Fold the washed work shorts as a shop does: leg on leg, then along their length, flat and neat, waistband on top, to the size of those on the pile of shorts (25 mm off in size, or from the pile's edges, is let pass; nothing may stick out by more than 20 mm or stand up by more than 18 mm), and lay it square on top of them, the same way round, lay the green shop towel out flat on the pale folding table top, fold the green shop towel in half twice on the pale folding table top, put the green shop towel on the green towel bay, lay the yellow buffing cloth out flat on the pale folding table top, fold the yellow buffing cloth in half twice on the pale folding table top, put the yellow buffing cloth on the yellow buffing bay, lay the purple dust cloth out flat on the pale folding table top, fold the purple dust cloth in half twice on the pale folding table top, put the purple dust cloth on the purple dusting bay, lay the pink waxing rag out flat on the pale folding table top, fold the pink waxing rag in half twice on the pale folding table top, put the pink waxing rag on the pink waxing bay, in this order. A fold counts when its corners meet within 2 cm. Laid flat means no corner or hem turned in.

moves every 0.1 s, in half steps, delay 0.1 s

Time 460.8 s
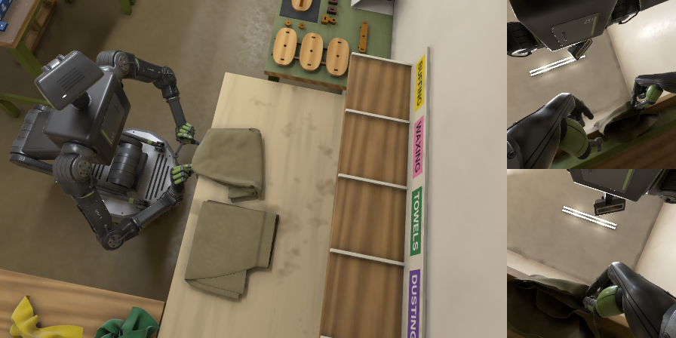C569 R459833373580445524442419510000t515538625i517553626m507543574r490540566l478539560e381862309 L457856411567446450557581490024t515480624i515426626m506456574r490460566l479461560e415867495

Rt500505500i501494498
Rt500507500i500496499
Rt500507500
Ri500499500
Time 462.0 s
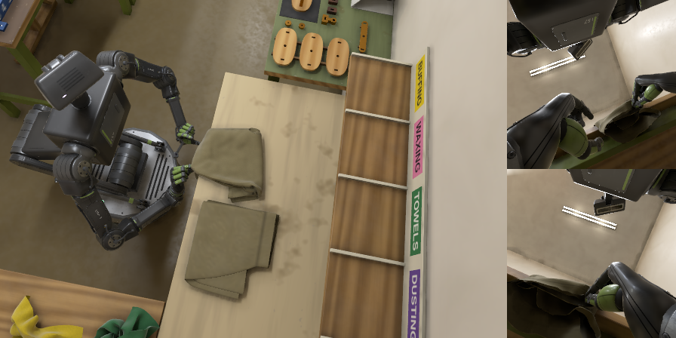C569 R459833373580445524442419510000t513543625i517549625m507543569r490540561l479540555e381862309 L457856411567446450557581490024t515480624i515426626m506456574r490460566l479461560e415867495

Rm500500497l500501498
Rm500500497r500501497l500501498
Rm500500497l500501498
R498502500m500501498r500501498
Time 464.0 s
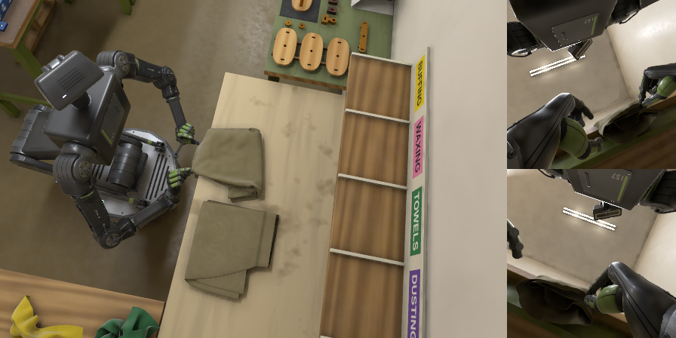C569 R455843372581445523442419511000t514543625i517551626m507544568r490541561l479540555e378865311 L457856411567446450557581490024t515480624i515426626m506456574r490460566l479461560e415867495

Rt502510497i501491497m500500497r500500497l500501498
R500500500i501491497m500500497r500501497l500501498
Rt502509497i501492497m500501498l500501498
Rt502503499i500498499m500501500r500501500l501500500
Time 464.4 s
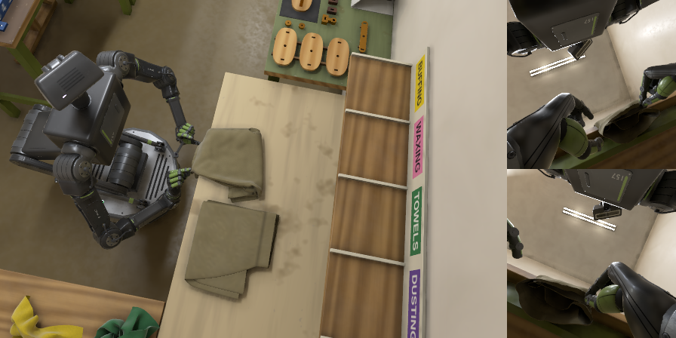C569 R455843372580445523442419511000t513543625i517550625m507544565r490542558l478541553e378865311 L457856411567446450557581490024t515480624i515426626m506456574r490460566l479461560e415867495

Rt502504499i500498499m500500504r500499503l501499502
Rt503510497i502492497m500499503
Rt503512496i502489496m500500499r499500500l500500499
R500498504500500498500t502509497i501491497m500500499r500501499l500500499
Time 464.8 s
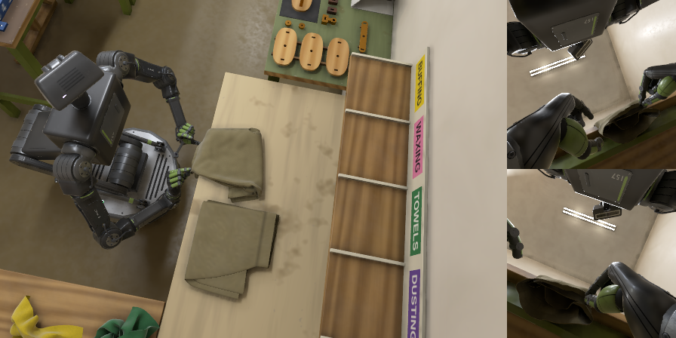C569 R455843372580445523442419511000t514543625i517551625m507544568r490541561l479540555e378865311 L457856411567446450557581490024t515480624i515426626m506456574r490460566l479461560e415867495

R499498508500500496500t502499499i500500499m500500502r500500502l500500502
R497500514500502494500t502490500i498511501m500500506r500500502l501498503
R497500518501502490500t502487500i498514500m500500506r500497504l500499505
R497498520501502488500m500500505r500498504
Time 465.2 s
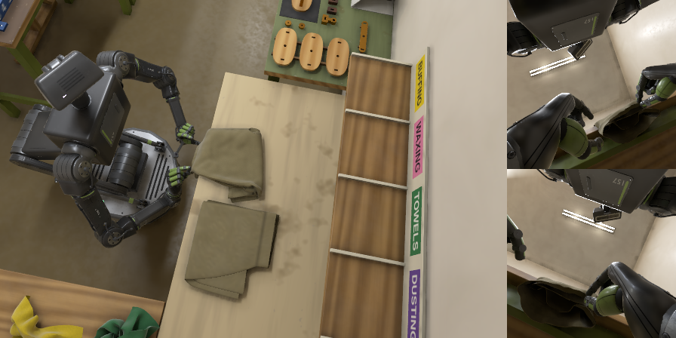C569 R454843374579442522439421511000t515538624i516556626m507544571r490541562l479539556e378865313 L457856411567446450557581490024t515480624i515426626m506456574r490460566l479461560e415867495

R499496520501502488500m500500502l500500502
R503492518501504488500l500500501e525500514
R509486513501504488500r500501501
R511480509501504490500
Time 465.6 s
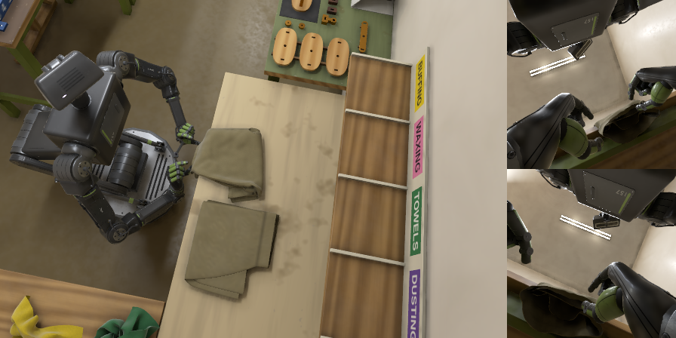C569 R454841378573435520432427512009t515530624i515564625m507544574r490539565l479539559e383867317 L457856411567446450557581490024t515480624i515426626m506456574r490460566l479461560e415867495

R510478505500502494500
R510476503500502496500
R508478501
R506482500
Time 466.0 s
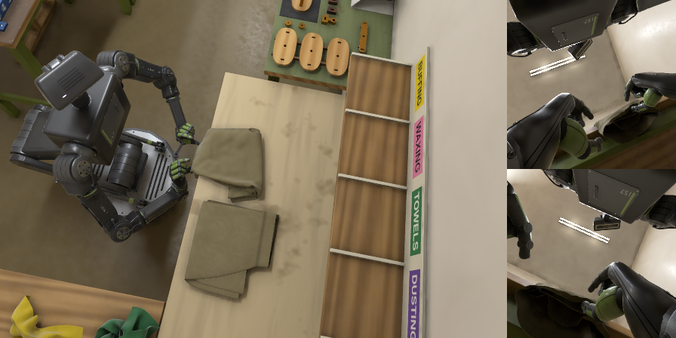C569 R456837379571432518429430513009t515529624i515564625m507544574r490540566l479539559e386866318 L457856411567446450557581490024t515480624i515426626m506456574r490460566l479461560e415867495

R506486500
R504488500
hold
hold
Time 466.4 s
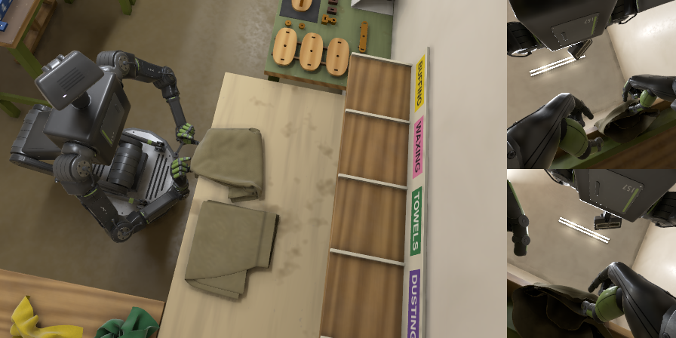C569 R457834379571432518429430513009t515529624i515564625m507544574r490540566l479539559e387865317 L457856411567446450557581490024t515480624i515426626m506456574r490460566l479461560e415867495

hold
hold
R500498502502500504500t500495500i500505500
R500496502501500508500
R500492500501500512500
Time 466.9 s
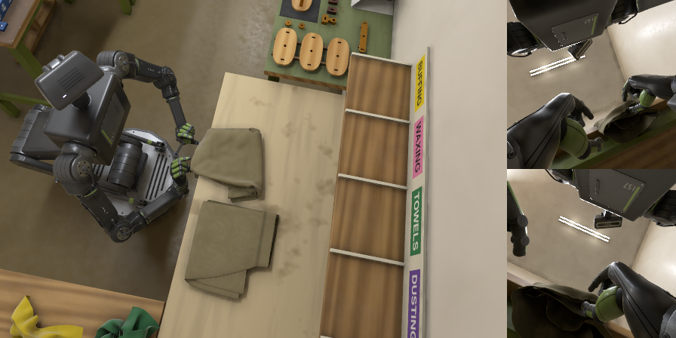C569 R457834379573434518432428513014t515526624i515568625m507544574r490540566l479539559e386866317 L457856411567446450557581489024t515480624i515426626m506456574r490460566l479461560e415867495

R498490500503498516500
R498490500505498520500
R498490500505500522500
R498492500505500522500
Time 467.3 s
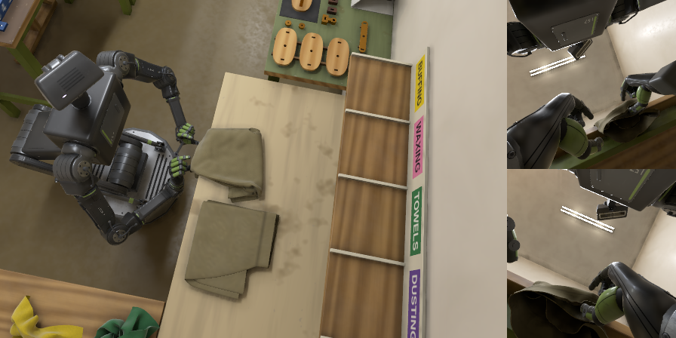C569 R457833379580443517441420510017t515525624i515569625m507544574r490540566l479539559e383865315 L457856411567446450557581489024t515480624i515426626m506456574r490460566l479461560e415867495

R498492500505500522500
R500492500503500522500
R502492500503500522500
R504492500505500522500
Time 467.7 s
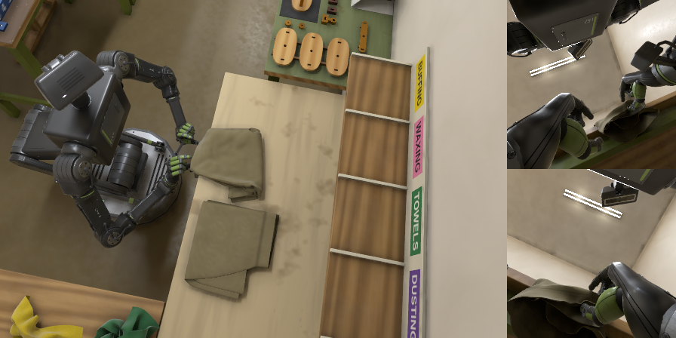C569 R458832379589457516455411508017t515525624i515569625m507544574r490540566l479539559e378865312 L457856411567446450558581489024t515480624i515426626m506456574r490460566l479461560e415867495

R504494498505500520500
R504496498503500520500
R506496500503500518500
R504496500503500514500
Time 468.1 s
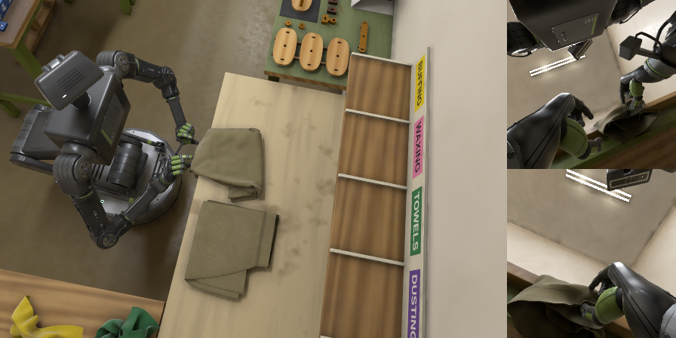C569 R459831379595471515470405506017t515525624i515569625m507544574r490540566l479539559e374865311 L457856411567446450558581490024t515480624i515426626m506456574r490460566l479461560e415867495

R504496500503500510500
R502498498502500506500
hold
hold
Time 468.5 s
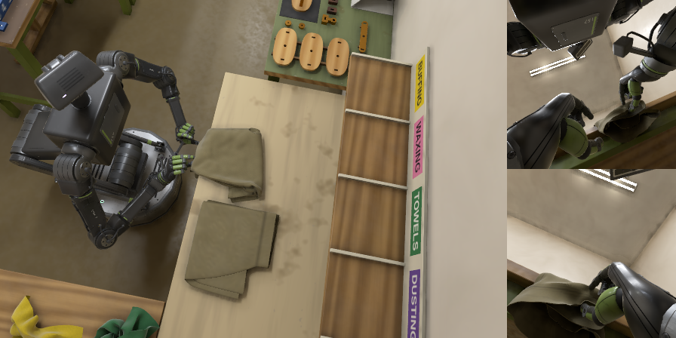C569 R460831379596477514476403504017t515525624i515569625m507544574r490540566l479539559e373866311 L457856411567446450557581490024t515480624i515426626m506456574r490460566l479461560e415867495

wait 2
R502500500t500506500i500495500
R504502498
R504502498t500506500i500495500
R504502498t500505500i500495500
Rt500505500i501495500
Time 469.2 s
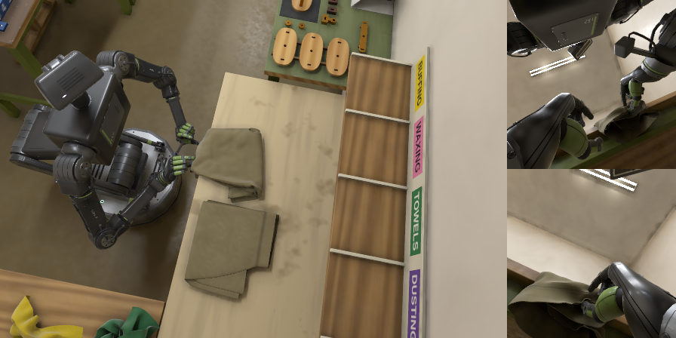C569 R460832379596477514476403504009t515530625i515565625m507544574r490540566l479539559e373865311 L457856411567446450557581490024t515480624i515426626m506456574r490460566l479461560e415867495

Rt500505500i501495500
Rt500505500i501494500
Rt500506500i500495500
Rt500506500i500494500
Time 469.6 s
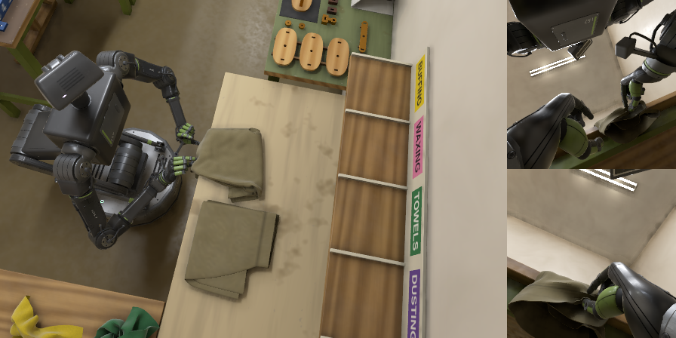C569 R460832378596477514476403504001t515535625i516559626m507544574r490540566l479539559e373865311 L457856411567446450557581490024t515480624i515426626m506456574r490460566l479461560e415867495

Rt500506500i501494500
Rt500507499i501493499
Rt500507499i501493498
Rt500508499i501493498
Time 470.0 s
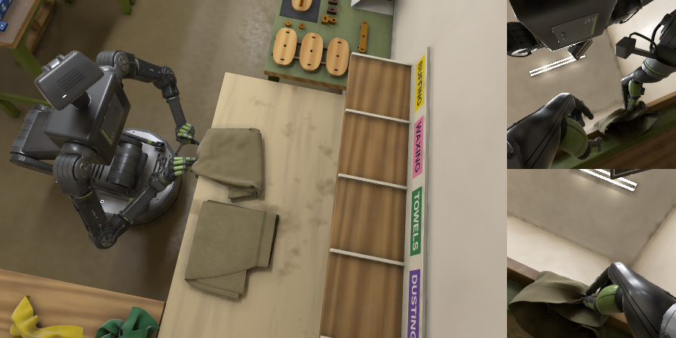C569 R460832378596477514476403504000t515539626i516555626m507544574r490540566l479539559e373865311 L457856411567446450557581490024t515480624i515426626m506456574r490460566l479461560e415867495

Rt500506498i501493498
Rt501510496i502488496m500500498r500500498l500500498
Rt501515495i503483494m500500497r500500497l501500497
Rm500500497r500500497
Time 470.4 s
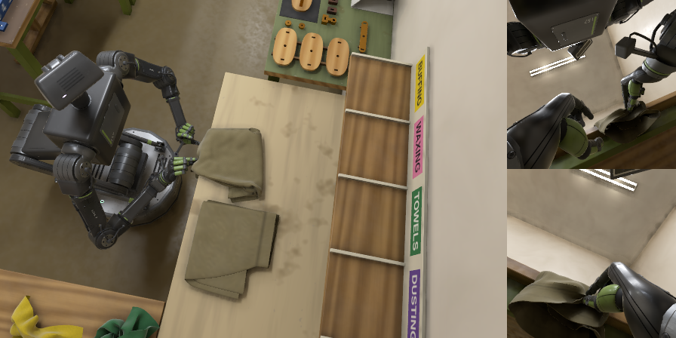C569 R460832378596477514476403504000t515540626i516554626m507544574r490540565l479539559e373865311 L457856411567446450557581490024t515480624i515426626m506456574r490460566l479461560e415867495

Rm500500497r500500497l501501497
Rm500500497r500500497
Rm500500497r500500497l500500498
Rm500500497r500500497l500500498
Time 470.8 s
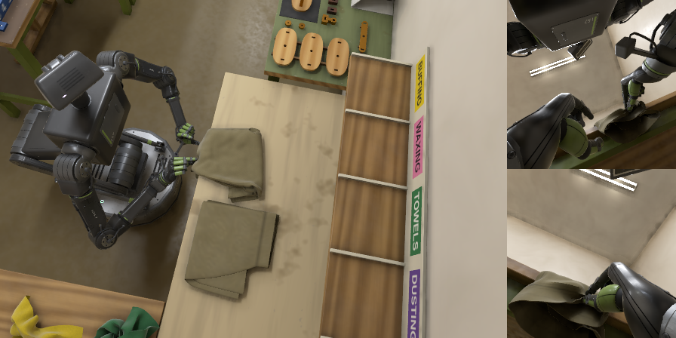C569 R460832378596477514476403504000t516541626i517554626m507544569r490540561l479540555e373865311 L457856411567446450557581490024t515480624i515426626m506456574r490460566l479461560e415867495

Rm500500497l500500498
Rm500500497r500501497l500501498
Rm500500497l500501498
hold
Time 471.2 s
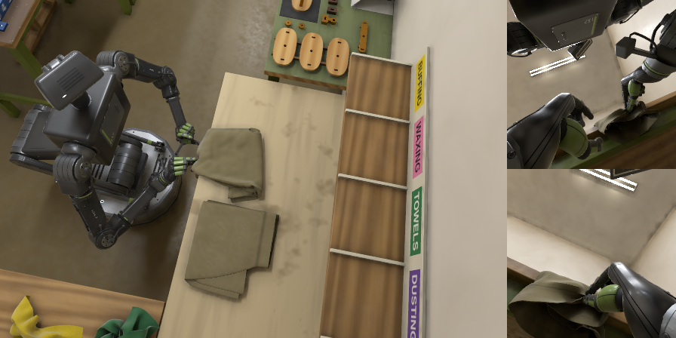C569 R460832378596477514476403504000t516541626i517554626m507544566r490540558l479540553e373865311 L457856411567446450557581490024t515480624i515426626m506456574r490460566l479461560e415867495

Rm500501498r500501499l500501499
R500500500
R498504502498500498500r499502499
R496508502498500494500
R494510502499500488500
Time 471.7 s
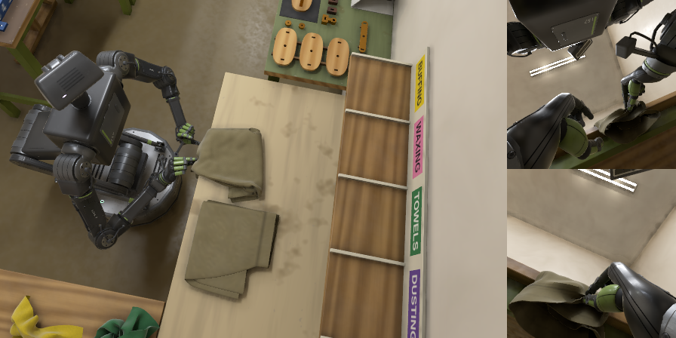C569 R460832378596476514475403504000t516541626i517554626m507545563r490542556l478542551e373865311 L457856411567446450557581490024t515480624i515426626m506456574r490460566l479461560e415867495

R492514501497498486500
R490516499495498486500
R492518497495500486500
R494518498497498484500
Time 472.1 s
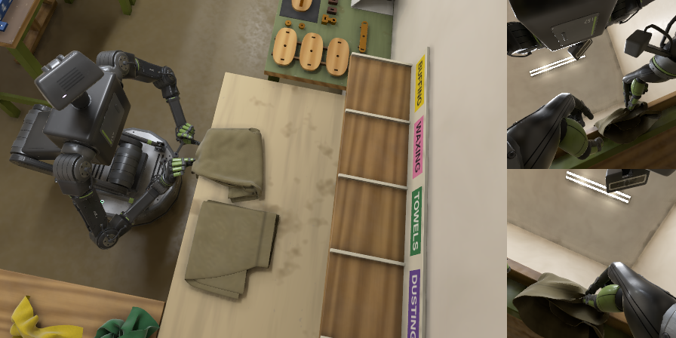C569 R458835379593467516466406507000t516541626i517553626m507545563r490543556l478542551e374865311 L457856411567446450557581490024t515480624i515426626m506456574r490460566l479461560e415867495

R494518498497498482500
R496520498495498482500
R498520500495498484500
R498516500497498488500
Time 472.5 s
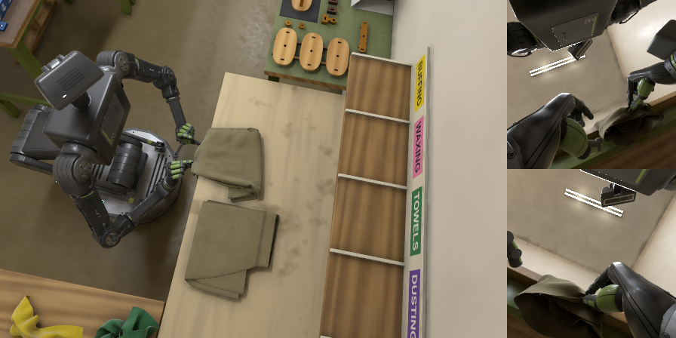C569 R457839378587455518453412509000t516541626i517553626m507545563r490543556l478542551e378865313 L457856411567446450557581490024t515480624i515426626m506456574r490460566l479461560e415867495

R498510500499500492500
hold
hold
R500500500
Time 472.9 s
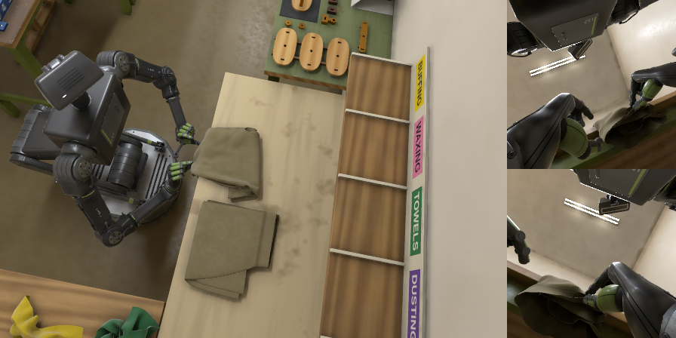C569 R456841378585450519448415510000t516540626i517553626m507545563r490543556l478542551e379866313 L457856411567446450557581490024t515480624i515426626m506456574r490460566l479461560e415867495

hold
hold
R500502500500500498500
R498504498
R498508498498498496500
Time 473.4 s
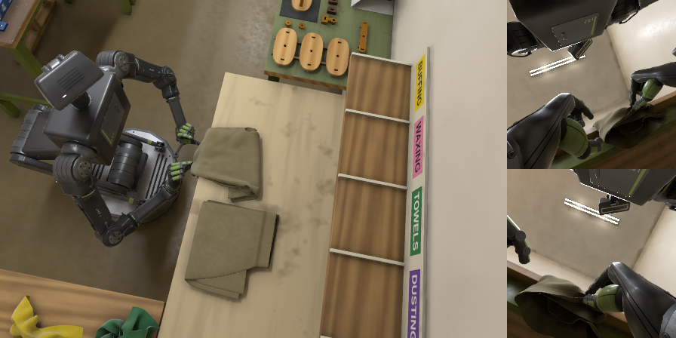C569 R456841378585450519448415510000t516540626i517553626m507545563r490543556l478542551e379866314 L457856411567446450557581490024t515480624i515426626m506456574r490460566l479461560e415867495

R498512498496498494500
R498514498498498494500
R498514498498498494500
R500512498498498494500
